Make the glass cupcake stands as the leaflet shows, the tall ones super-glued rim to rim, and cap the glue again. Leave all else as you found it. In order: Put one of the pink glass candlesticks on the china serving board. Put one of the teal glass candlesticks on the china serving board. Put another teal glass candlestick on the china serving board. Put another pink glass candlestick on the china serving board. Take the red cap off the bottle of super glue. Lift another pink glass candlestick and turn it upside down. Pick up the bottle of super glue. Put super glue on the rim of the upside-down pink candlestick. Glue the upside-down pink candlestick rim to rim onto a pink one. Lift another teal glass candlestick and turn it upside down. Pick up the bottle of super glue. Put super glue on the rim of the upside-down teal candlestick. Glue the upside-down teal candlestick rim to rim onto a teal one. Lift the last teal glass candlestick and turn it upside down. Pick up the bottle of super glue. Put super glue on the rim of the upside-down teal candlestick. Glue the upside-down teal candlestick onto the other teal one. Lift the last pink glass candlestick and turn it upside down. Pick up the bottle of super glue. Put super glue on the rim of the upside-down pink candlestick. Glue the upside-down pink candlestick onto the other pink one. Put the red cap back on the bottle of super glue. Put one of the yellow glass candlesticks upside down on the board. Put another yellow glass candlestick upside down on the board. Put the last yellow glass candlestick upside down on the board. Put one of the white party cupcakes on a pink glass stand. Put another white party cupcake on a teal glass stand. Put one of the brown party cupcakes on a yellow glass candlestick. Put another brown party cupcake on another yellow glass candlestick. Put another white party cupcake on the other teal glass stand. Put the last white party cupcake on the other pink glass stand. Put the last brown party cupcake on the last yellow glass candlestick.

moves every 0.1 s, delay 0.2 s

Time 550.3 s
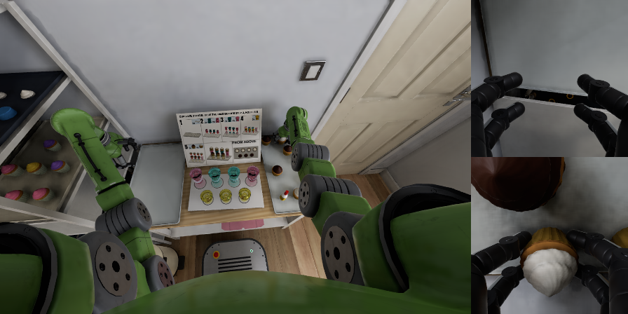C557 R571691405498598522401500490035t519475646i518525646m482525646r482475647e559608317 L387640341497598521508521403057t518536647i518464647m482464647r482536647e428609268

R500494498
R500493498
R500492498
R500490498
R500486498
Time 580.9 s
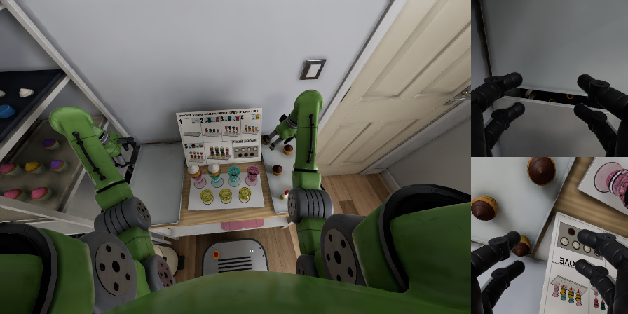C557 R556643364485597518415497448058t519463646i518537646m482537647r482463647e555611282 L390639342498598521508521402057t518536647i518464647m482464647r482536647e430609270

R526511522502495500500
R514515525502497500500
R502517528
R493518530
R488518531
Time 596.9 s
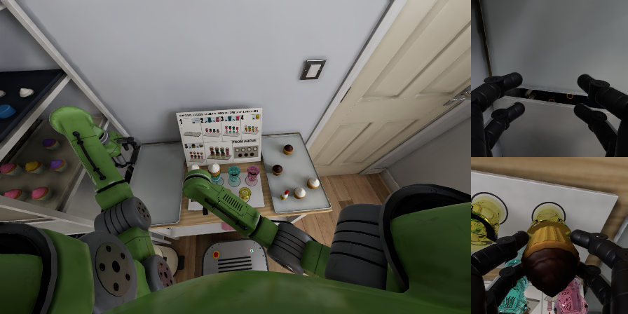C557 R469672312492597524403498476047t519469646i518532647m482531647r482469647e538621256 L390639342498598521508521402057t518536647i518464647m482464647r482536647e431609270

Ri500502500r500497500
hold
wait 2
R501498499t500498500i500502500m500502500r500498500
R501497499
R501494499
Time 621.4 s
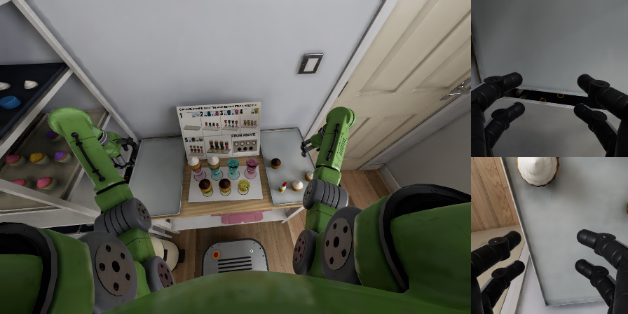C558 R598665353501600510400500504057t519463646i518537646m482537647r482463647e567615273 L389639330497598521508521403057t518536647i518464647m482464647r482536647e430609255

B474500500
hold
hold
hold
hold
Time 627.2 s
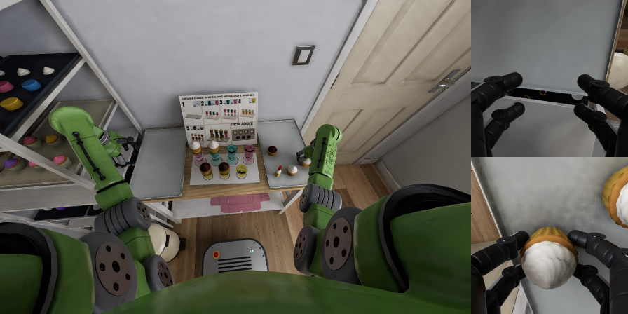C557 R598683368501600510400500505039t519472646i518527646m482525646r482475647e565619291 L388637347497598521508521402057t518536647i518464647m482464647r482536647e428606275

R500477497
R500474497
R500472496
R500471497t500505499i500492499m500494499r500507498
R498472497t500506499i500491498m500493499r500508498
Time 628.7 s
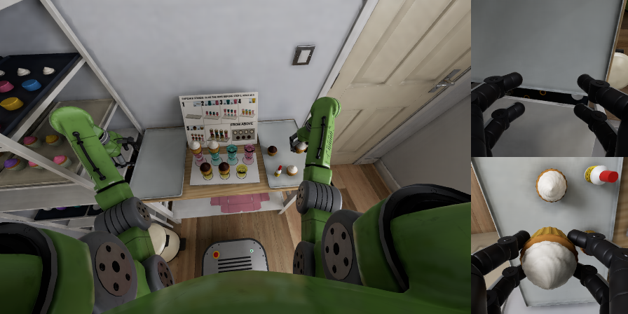C557 R574649368500599510400500501038t519473646i518527647m482524646r482475647e556606289 L388637347497598521508521402057t518536647i518464647m482464647r482536647e429606275

R459493502500498500500t499504499i500492498m500495499r500507498
R458495502i500493498m500496499r500506498
R457496503500498501500
R458496503i500494499r500505499
R459497502500498501500t500503499
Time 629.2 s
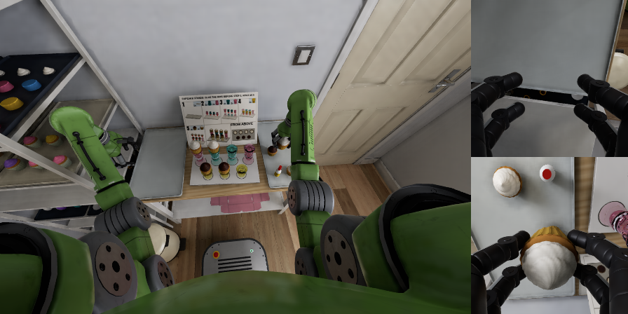C557 R552645370501599510400501498038t518473646i518527646m482524646r482475646e548603289 L388637347497598521508521402057t518536647i518464647m482464647r482536647e429606275

R459498502
R458499502500499500500
R459498502500498500500
R459497502
R459497502500498501500
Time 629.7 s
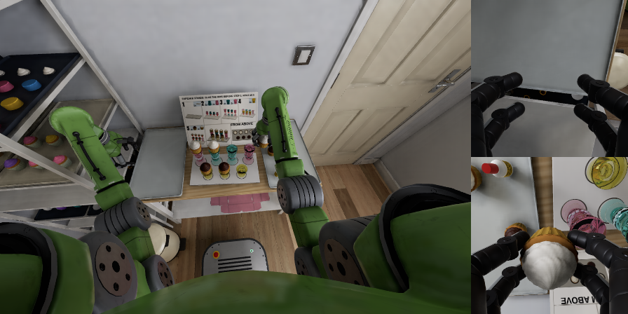C557 R530644371501600510400501495038t518473646i518527647m482524646r482475647e541601292 L388637347497598521508521402057t518536647i518464647m482464647r482536647e429606275

R461498501500498501500
R463498501501498501500
R466499501501498501500
R471501500
R477503499
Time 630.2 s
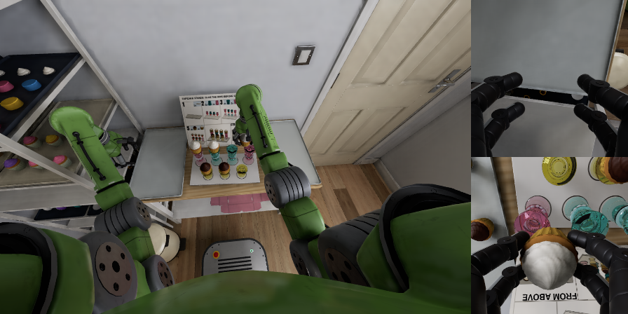C557 R509643373500600510400501492038t518473646i518527647m482524646r482475647e532598296 L388637347497598521508521402057t518536647i518464647m482464647r482536647e429606275

R482507498
R487510498
R491511497
R495510498
R498509498500499500500
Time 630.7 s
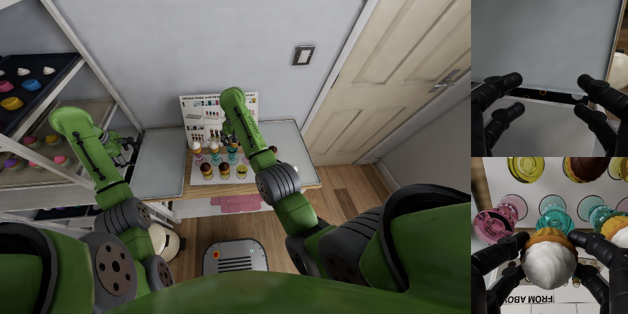C557 R498647373500600510400500491038t518473646i518527647m482524646r482475647e529599297 L388637347498598521508521402057t518536647i518464647m482464647r482536647e429606275

R500508498
R501505498
R501503499
Re500507501
hold
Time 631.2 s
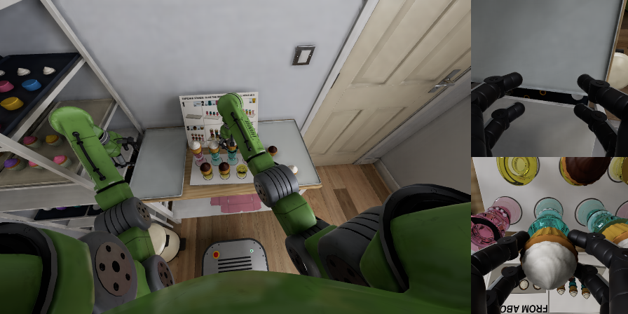C557 R497651372500600510400501490038t518473646i518527647m482524646r482475647e528601297 L388637347498598521508521402057t518536647i518464647m482464647r482536647e429606275

hold
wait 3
R502499498
hold
R502499499
hold
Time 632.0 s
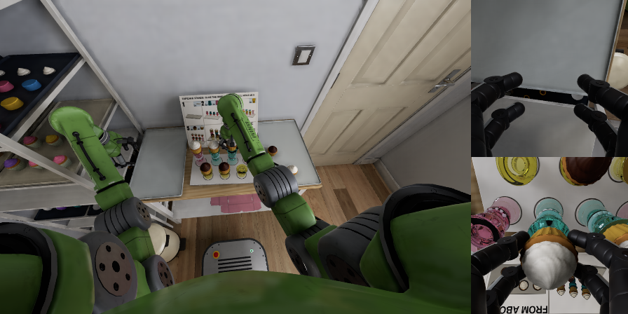C557 R497652372500600510400501490038t518473646i518527647m482524646r482475647e528601297 L388637347498598521508521402057t518536647i518464647m482464647r482536647e429606275

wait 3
R501500499
R501502498
R501503498
R501504498
R501503499
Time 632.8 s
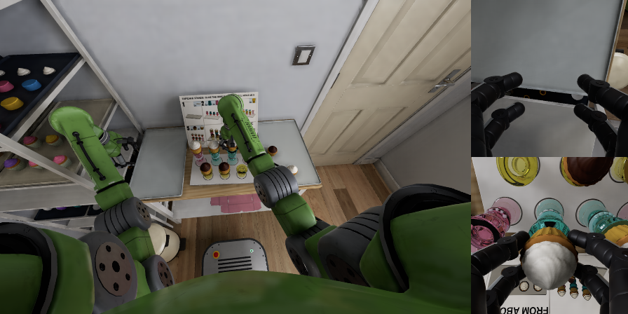C557 R497652372500600510400501490038t518473646i518527647m482524646r482475647e528602297 L388637347498598521508521402057t518536647i518464647m482464647r482536647e429606275

R500503499
R500502499
hold
R501501499
R501501499
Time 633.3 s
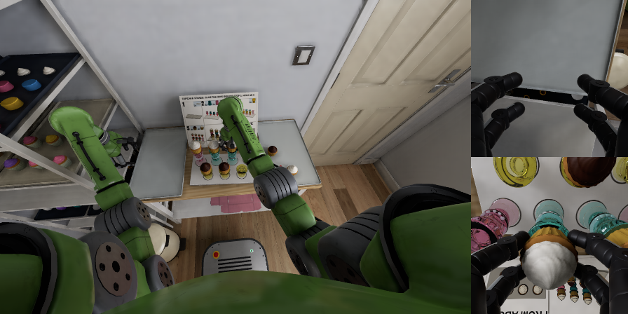C557 R497654372500600510400501490038t518473646i518527647m482524646r482475647e528603296 L388637347498598521508521402057t518536647i518464647m482464647r482536647e429606275

R501501499
R501499499
hold
hold
hold
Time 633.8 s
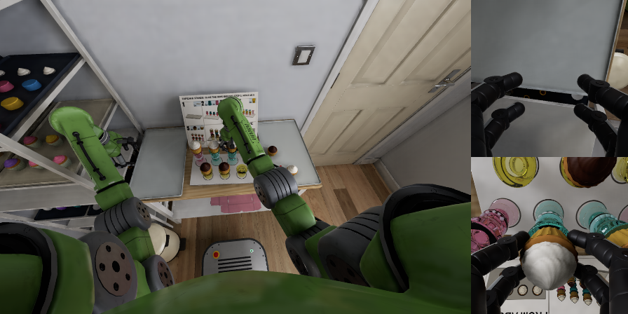C557 R497655372500600510400501490038t518473646i518527647m482524646r482475647e528603297 L388637347498598521508521402057t518536647i518464647m482464647r482536647e429606275

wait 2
Rt500503500i500496499m500497500r500503500
Rt500501500i500499500m500499500r500501500
Rt500499500i500501500m500501500r500499500
Rt500498500i500502500m500502500r500499500
Rt500498500i500502500m500502500r500498500
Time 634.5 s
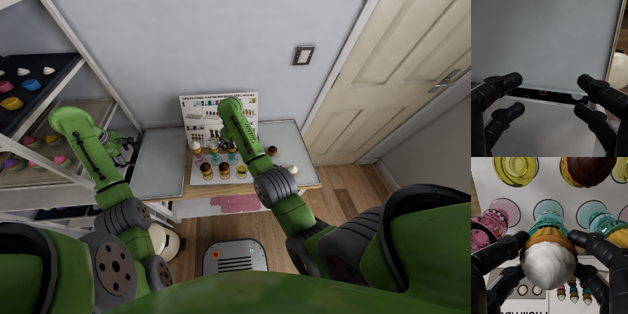C557 R497654372500600510400501490040t519471647i518528647m482525647r482474647e528603297 L388637347498598521508521402057t518536647i518464647m482464647r482536647e429606275

Rt500497500i500503500m500503500r500497500
Rt500493500i500507500m500509500r500490500
Rt500493500i500507500m500509500
Rt500496500m500508500
hold
hold
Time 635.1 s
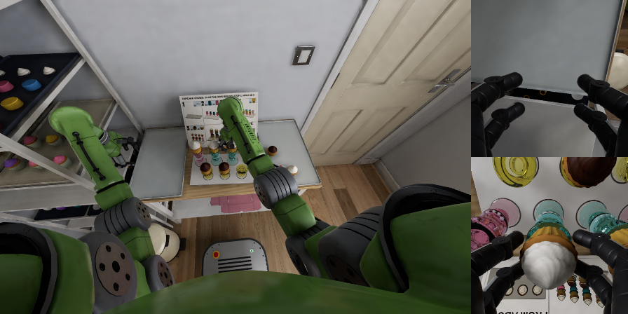C557 R497654372500600510400501490054t519464647i518534647m482534647r482465647e528603297 L388637347498598521508521402057t518536647i518464647m482464647r482536647e429606275

hold
R501499499t500498500i500502500m500502500r500498500
R501497498
R501494498
R501492498
R502490499
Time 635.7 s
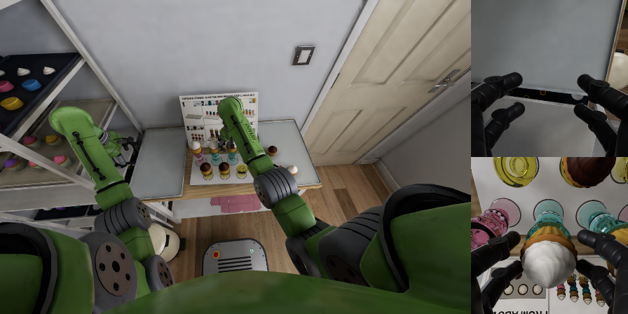C557 R497653372500600510400501490059t519462647i518537647m482538647r482462647e528602296 L388637347498598521508521402057t518536647i518464647m482464647r482536647e429606275

R502487499
R502485500
R502483499
R501479499
R502477499
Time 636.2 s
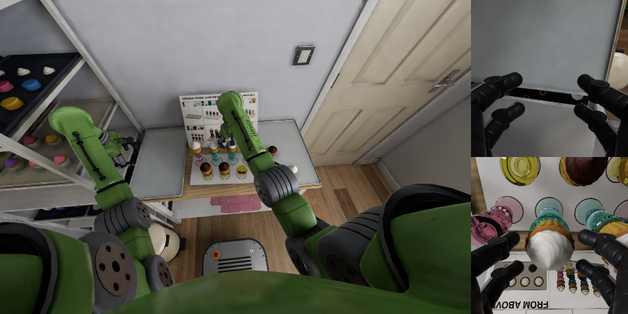C557 R497646372500600510400500490059t519462647i518537647m482538647r482462647e528599297 L388637347498598521508521402057t518536647i518464647m482464647r482536647e429606275

R504476500500502500500
R510477500500503500500
R520482499500506500500
R531489499499509500500
R541495498499512501500
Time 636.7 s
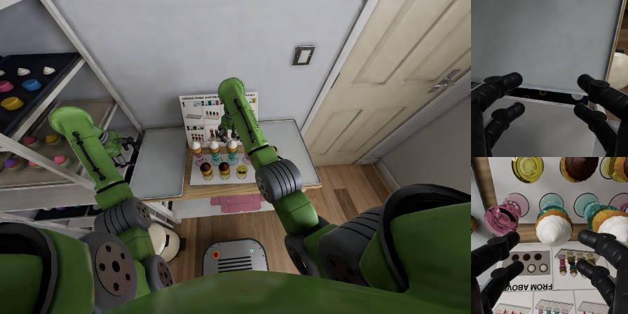C557 R501635372500599510400501495059t519462647i518537647m482538647r482462647e530593297 L388637347498598521508521402057t518536647i518464647m482464647r482536647e429606275

R548498498499514500500
R549500499499514500500
R547500499499514500500
R548501499500515500500
R548502499500515500500
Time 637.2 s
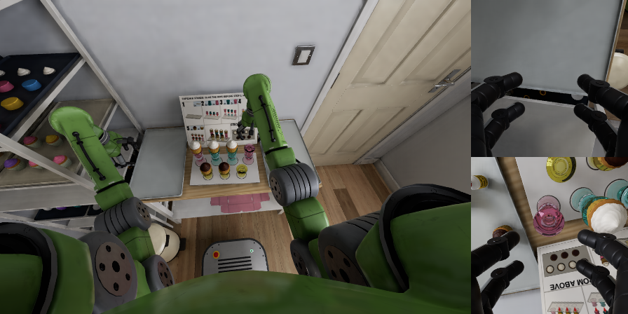C557 R524634372501600508402499519059t519462647i518537647m482538647r482462647e539593294 L388637347498598521508521402057t518536647i518464647m482464647r482536647e429606275

R548504497499515500500
R547506493499515499500
R547508490499516499500
R547510487499517500500
R546510486500516500500
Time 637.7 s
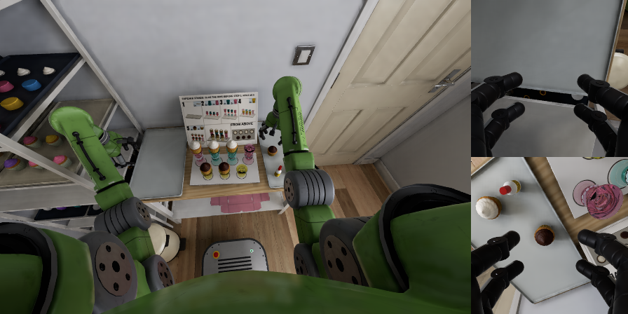C557 R549637369503600507411500546059t519462647i518537647m482538647r482462647e548594290 L388637347498598521508521402057t518536647i518464647m482464647r482536647e429606275

R546512485500516500500
R542515485499515499500
R536519486499513499500
R528524487500509500500
R520529487500506500500
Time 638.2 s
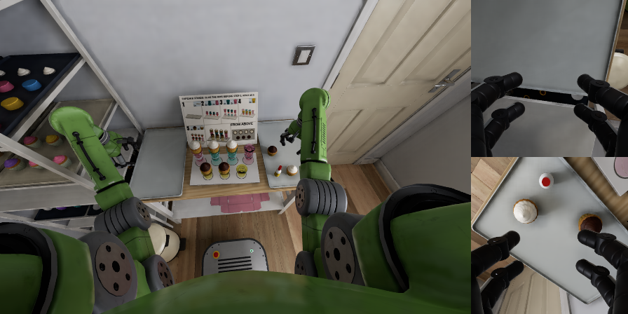C557 R571645362504600505427500568059t519462647i518537647m482538647r482462647e554598285 L388637347498598521508521402057t518536647i518464647m482464647r482536647e429606275

R513534487
R507536488500501499500
R504534490
R502531492
R500528495
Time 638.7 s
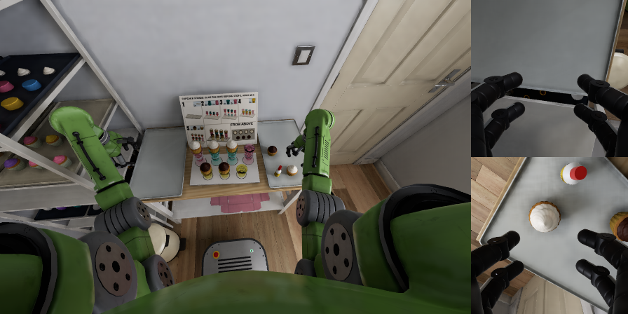C557 R577662356505600504431500572059t519462647i518537647m482538647r482462647e555606280 L388637347498598521508521402057t518536647i518464647m482464647r482536647e429606275

R499525496
R499522497
R498521497
R498520498
R499518498
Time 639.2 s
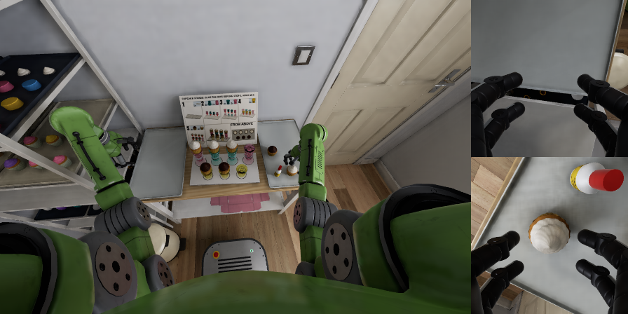C557 R577676355505600504431500572059t519462647i518537647m482538647r482462647e555612278 L388637347498598521508521402057t518536647i518464647m482464647r482536647e429606275

R500516498
R500515498
R501513499
R501510499
R501507499
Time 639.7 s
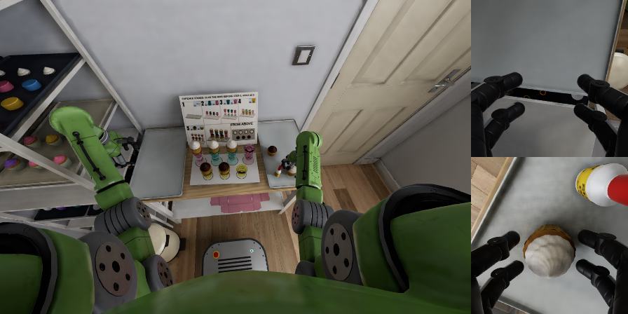C557 R577684354505600504431500572059t519462647i518537647m482538647r482462647e554615278 L388637347498598521508521402057t518536647i518464647m482464647r482536647e429606275

R501504499
R500502499
hold
hold
hold
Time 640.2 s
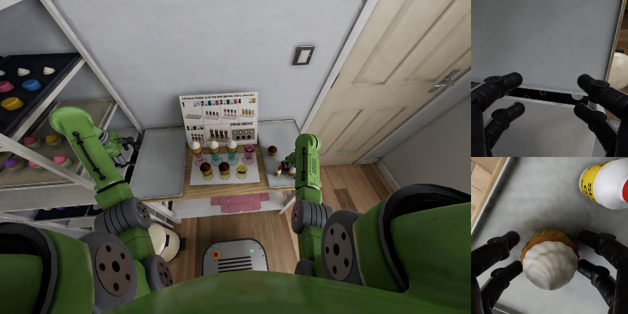C557 R577687354505600504431500572059t519462647i518537647m482538647r482462647e554616278 L388637347498598521508521402057t518536647i518464647m482464647r482536647e429606275

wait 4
Rt500505500i500495500m500495500r500505500
hold
Rt500505500i500495500m500495500r500505500
Rt500505500i500495500m500495500r500506500
Rt500505500i500495500m500495500r500506500
Rt500505500i500495500m500495500r500506500
Rt500505500i500495500m500495500r500506500
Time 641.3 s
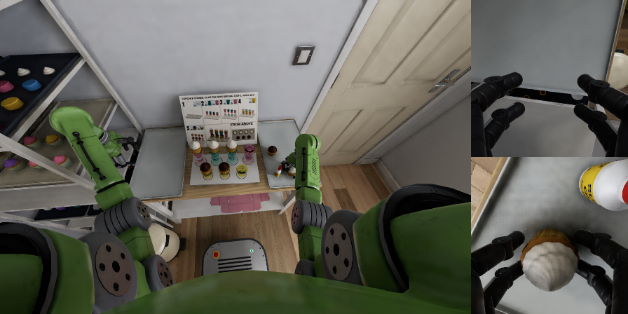C557 R577687354505600504431500572047t519469647i518532647m482532647r482468647e554616278 L388637347498598521508521402057t518536647i518464647m482464647r482536647e429606275

Rt500505500i500494500m500495500r500506500
Rt500505500i500494500m500495500r500506500
Rt500501500i500499500m500499500r500502500
Rt500504499i500494498m500494498r500507498
Rt500506498i500490497m500491497r500510496
hold
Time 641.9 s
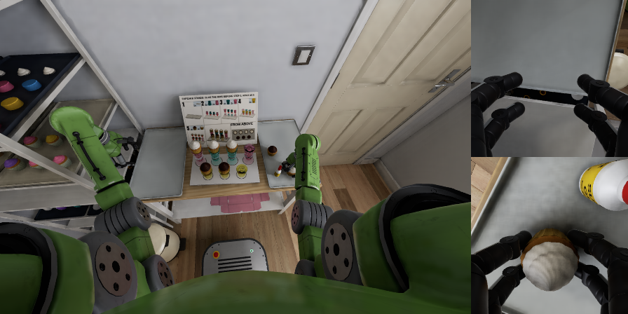C557 R577687354505600504431500572036t519474647i518526647m482527647r482475647e554616278 L388637347498598521508521402057t518536647i518464647m482464647r482536647e429606275

Rr500509497
Rr500508498
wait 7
R499498499
R499496500
R499494500
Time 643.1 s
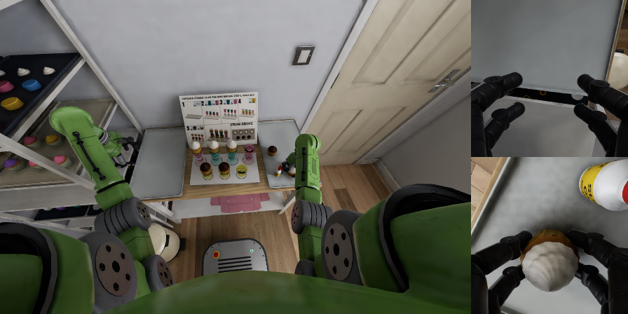C557 R577687354505600504431500572034t519475646i518525647m482525646r482476646e554616277 L388637347498598521508521402057t518536647i518464647m482464647r482536647e429606275

R500492500
R500490500
R500486500
R500482502
R500479504
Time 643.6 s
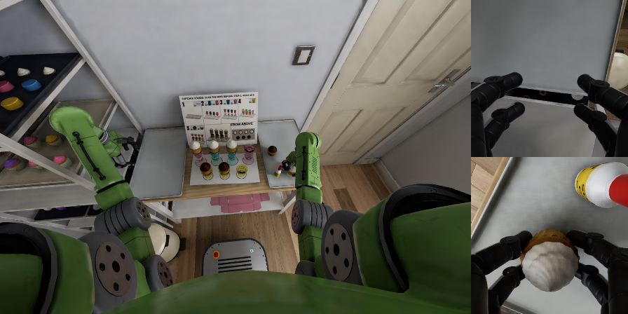C557 R576683354505600504431500572034t519475646i518525647m482525646r482476646e554614277 L388637347498598521508521402057t518536647i518464647m482464647r482536647e429606275

R500475505
R500471506
R501470506
R500471506
R498472507500499500500
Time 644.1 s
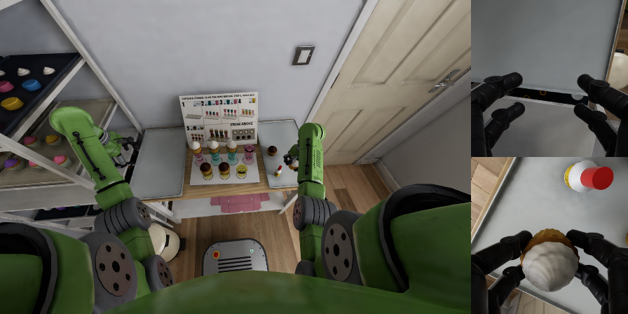C557 R576671357505600505431500572034t519475646i518525647m482525646r482476646e555609280 L388637347498598521508521402057t518536647i518464647m482464647r482536647e429606275

R495472508500497500500
R489475508500494500500
R482477509500490501500
R476479509499485501500
R471481510499482500500
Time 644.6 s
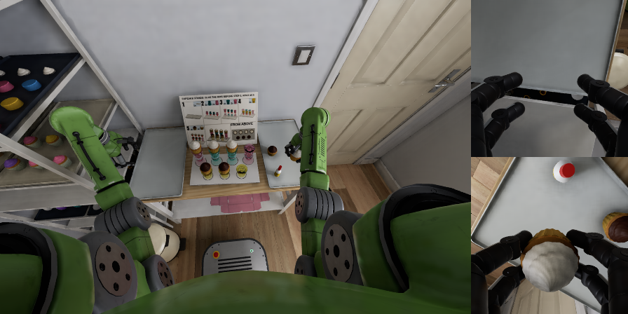C557 R573657362505600505427500568034t519475646i518525647m482525646r482476646e554603284 L388637347497598521508521402057t518536647i518464647m482464647r482536647e429606275

R469482511500481500500
R470483510500481500500
R469484509500481500500
R468486508500482500500
R467491508500483501500
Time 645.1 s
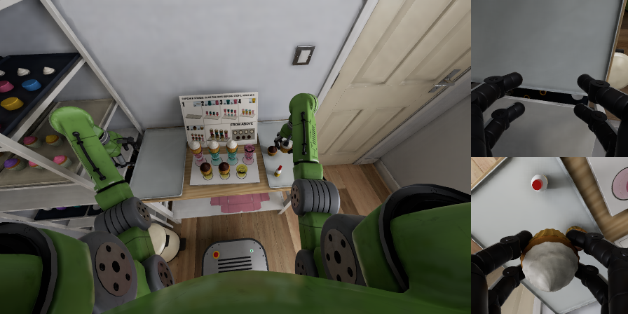C557 R558647368503600506409501540034t519475646i518525647m482525646r482476646e550598289 L388637347497598521508521402057t518536647i518464647m482464647r482536647e429606275

R466495507500484501500
R466497505500485500500
R465498503500486500500
R466499502501487501500
R468501502501488501500
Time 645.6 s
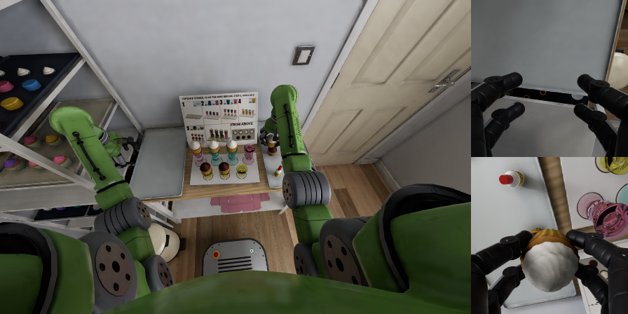C557 R540644372502600506401501511034t519475646i518525647m482525646r482476646e544597293 L388637347497598521508521402057t518536647i518464647m482464647r482536647e429606275

R473502502500491500500
R477505501500494500500
R481507500500497501500
R485508499
R489508498
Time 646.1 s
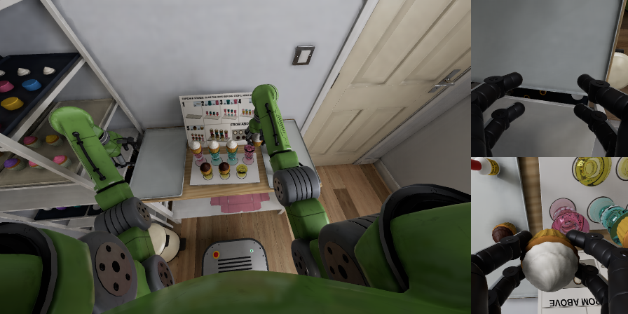C557 R525646373501600506400501495034t519475646i518525647m482525646r482476646e539597295 L388637347498598521508521402057t518536647i518464647m482464647r482536647e429606275

R493509497
R497509497
R499507498
R500505499
R500503499
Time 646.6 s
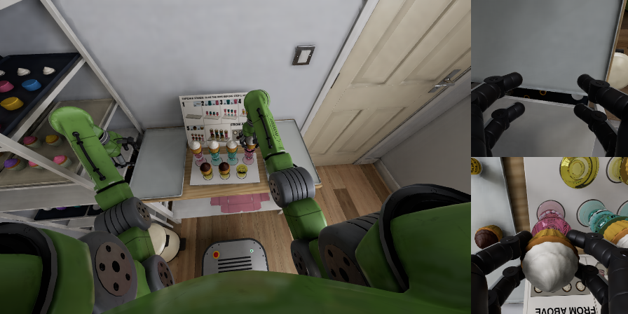C557 R520651373500600506400500494034t519475646i518525647m482525646r482476646e538599295 L388637347498598521508521402057t518536647i518464647m482464647r482536647e429606275

R500501499
hold
Re500514502
hold
hold
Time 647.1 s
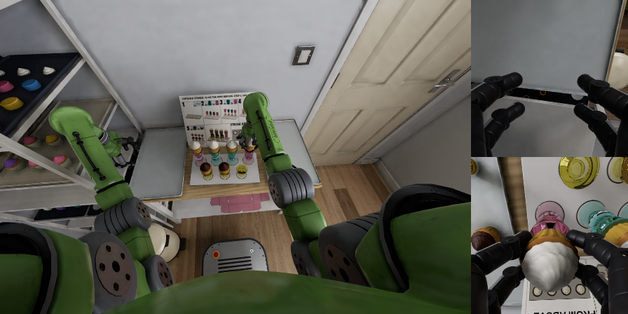C557 R520652373500600506400500494034t519475646i518525647m482525646r482476646e538601295 L388637347498598521508521402057t518536647i518464647m482464647r482536647e429606275

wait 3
R501500499
hold
R500501499
R500503499
R500503499
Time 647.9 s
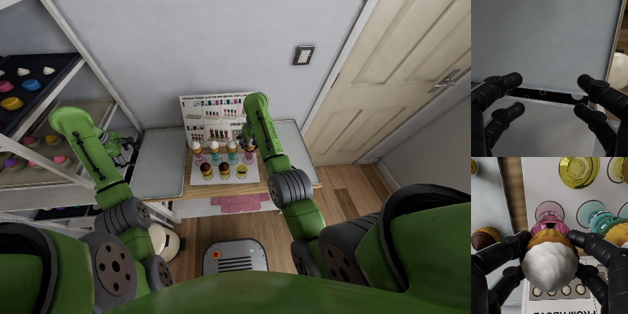C557 R520652373500600506400500494034t519475646i518525647m482525646r482476646e538602295 L388637347498598521508521402057t518536647i518464647m482464647r482536647e429606275

R500503499
R501502498
R501502498
R501501499
R501501499
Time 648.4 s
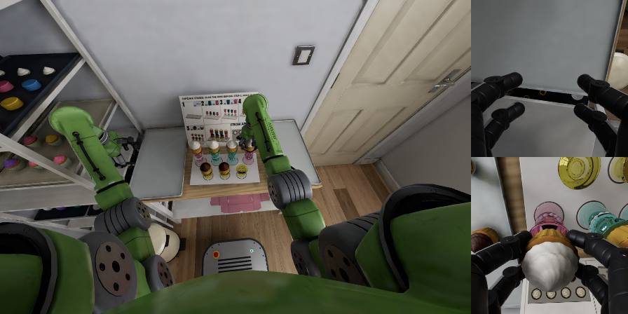C557 R519654373500600506400500494034t519475646i518525647m482525646r482476646e538603295 L388637347498598521508521402057t518536647i518464647m482464647r482536647e429606275

R501501499
R501502499
R501499499
Rt499506498m501493499
hold
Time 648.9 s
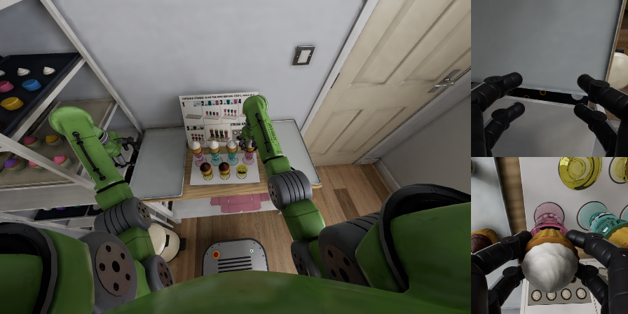C557 R519655373500600506400500494033t519475646i518525646m482525646r482476646e538603295 L388637347498598521508521402057t518536647i518464647m482464647r482536647e429606275

hold
hold
hold
Rr500507499
Rt500503499i500496499m500497499r500503499
Rt500499500i500501500m500501500r500499500
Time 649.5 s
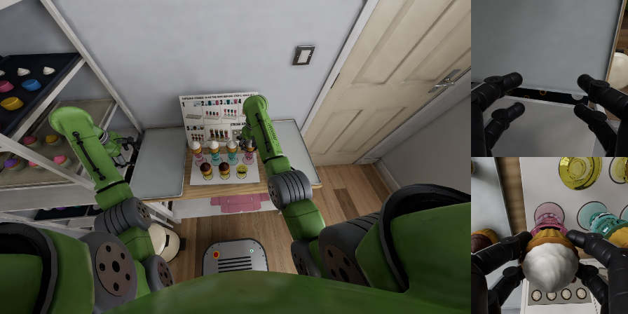C557 R520655373500600506400500494033t518476646i518525646m482526646r482476646e538603295 L388637347498598521508521402057t518536647i518464647m482464647r482536647e429606275

hold
Rt500498500i500502500m500502500r500498500
Rt500498500i500502500m500502500r500498500
Rt500497500i500503500m500504500r500497500
Rt500491500i500509500m500508500r500491500
Rt500491500i500509500m500509500r500490500
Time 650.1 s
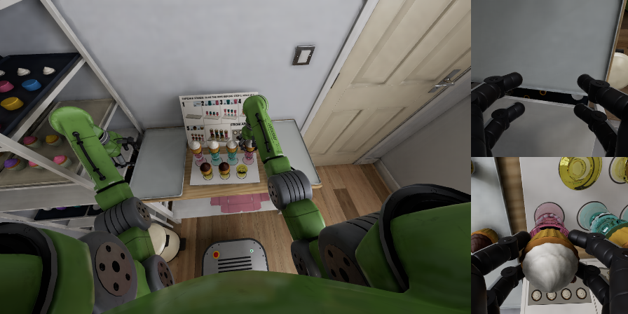C557 R520655373500600506400500494039t518473646i518528647m482528647r482473647e538603295 L388637347498598521508521402057t518536647i518464647m482464647r482536647e429606275

R500500499
Rt500497500i500504500
hold
hold
Rt500499500
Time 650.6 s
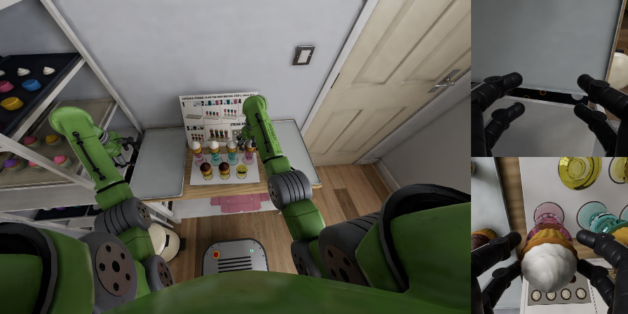C557 R519655373500600506400500494058t518463646i518537647m482537647r482463647e538603295 L388637347498598521508521402057t518536647i518464647m482464647r482536647e429606275

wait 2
R501498499t500499500i500501500m500501500r500498500
R501496500
R501494500r500499500
R500492499i500501500
R500489498
R500487498
R501485499
